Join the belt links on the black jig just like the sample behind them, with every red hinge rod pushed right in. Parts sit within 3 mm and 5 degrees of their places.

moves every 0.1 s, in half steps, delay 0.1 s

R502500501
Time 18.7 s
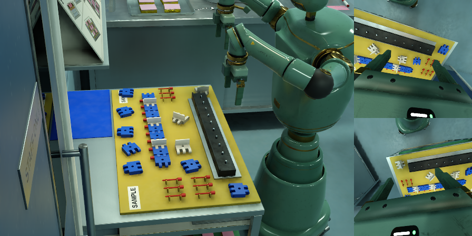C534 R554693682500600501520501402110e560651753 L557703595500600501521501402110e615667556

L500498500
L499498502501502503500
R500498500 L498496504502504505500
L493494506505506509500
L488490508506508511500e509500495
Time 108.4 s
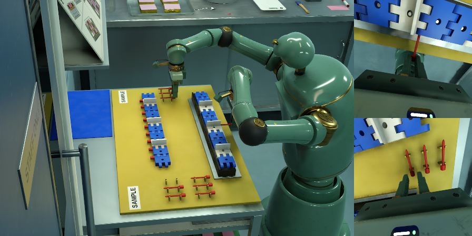C534 R508762688500600501485499599023e563710735 L566756627499600500485499599011e572714556

R502510500 L490498500
R502510500 L490500498
R500508500 L490500498
R500508500 L490500498
R502506500 L490498498
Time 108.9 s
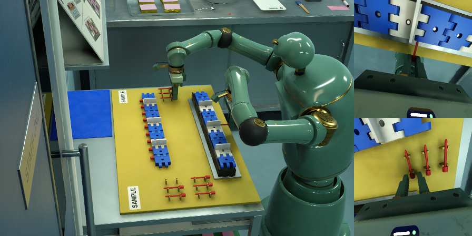C534 R508764688500600501485499599023e562711736 L563757627499600501485499599011e572714556

L490498498
L490498500
L490500500
L490500498
L490498498
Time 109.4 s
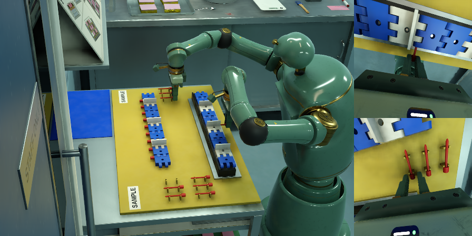C534 R508764688500600501485499599023e562712736 L561757626499600501485499599011e572713555

L490498498
L490500498
L490500498
L490498498
L490498500
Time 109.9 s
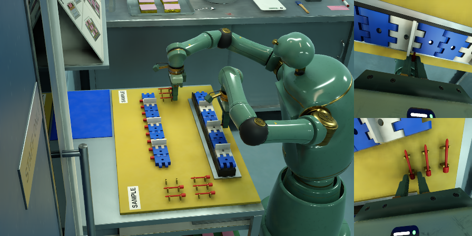C534 R508764688500600501485499599023e562712736 L558756626499600501485499599011e572713555

L490498500
L490500500
L490500498
L494498498
hold
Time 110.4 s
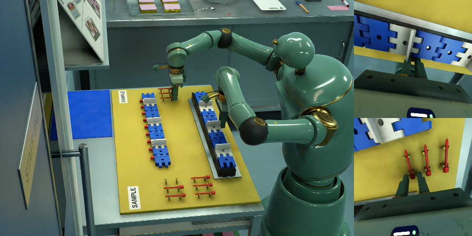C534 R508764688500600501485499599023e562712736 L555756625499600501485499599011e572713556

hold
L500500500
hold
hold
R500498500500500500477 L500500500500500500515
L500500500500500500512
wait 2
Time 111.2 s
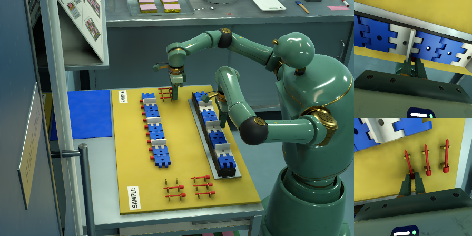C534 R508764688500600501485499599011e562712736 L555756625499600501485499599011e572713556

hold
hold
hold
hold
R500492500 L500492500
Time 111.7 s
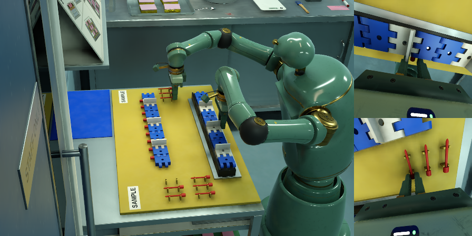C534 R508764688500600500485500599011e562712736 L555756625499600500485499599023e572713556

R500476500 L502476500
R508452498 L504458500
R522426493 L504442500
R549420482 L502446498
R577434469 L498468494
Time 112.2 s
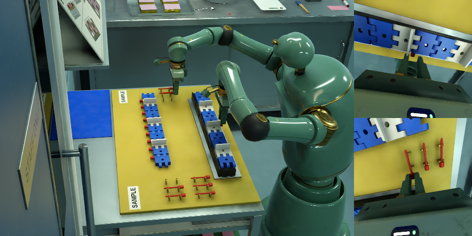C534 R511753687499600500486499599011e565704736 L555747625499600501485499599023e574706556

R600460460500498498500 L491488476
R612482457 L480498449498500500500
R620494453 L469500421
R622498451 L460500398
R620500453 L455498384
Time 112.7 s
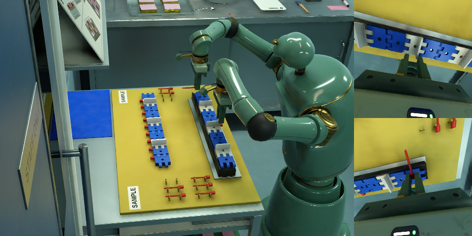C534 R541746674499600500485499599011e569700741 L549745610499600501485499599023e580706546

R618500455 L453498380498500500500
R602502462 L453500380
R575506471 L451500380498500500500
R549518480 L451500380
R522536491498500498500 L451498382
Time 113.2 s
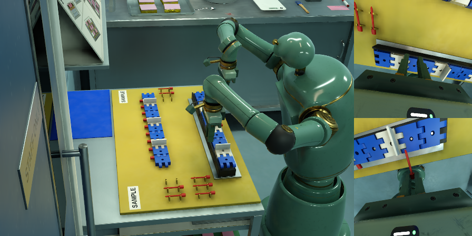C534 R563747666499600500485499599011e567701737 L537745582500600501485499599023e591707534

R506548498 L451500382
R502550500 L451502380496500500500
R502538498 L453512382
R500518500 L453530382
R500506500 L455544388
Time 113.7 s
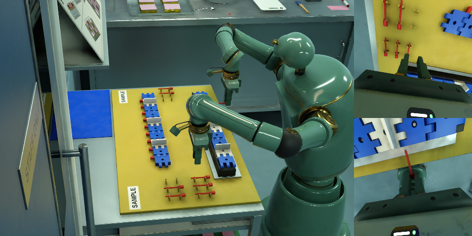C534 R564757665500600500485500599011e565707738 L525746551500600501485499599023e592708533

R502500500 L462550404
L473540431498500500500
R502498502 L484522461
L491506482
hold
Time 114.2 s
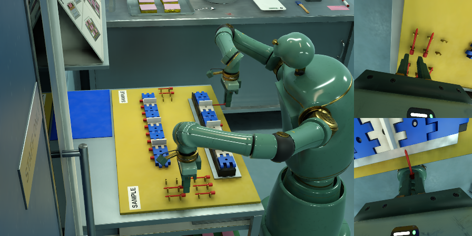C534 R564758665500600500485500599011e565707738 L517756531501600500485500599023e588712535

hold
hold
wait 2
R498500498500502500500 L502502502
R496500498500504500500 L504506502
R494500498 L502510502
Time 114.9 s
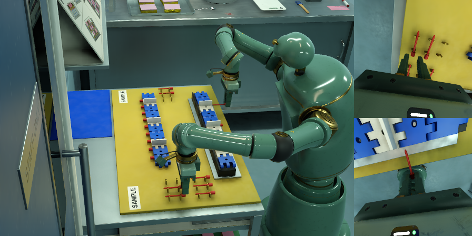C534 R564758665500600500486500599011e564707738 L517756531500600500485500599023e588713534

R492500500 L502510500
R490500500 L502510500
R490498498 L502510500
R488500497 L500510502
R488500497 L500510500
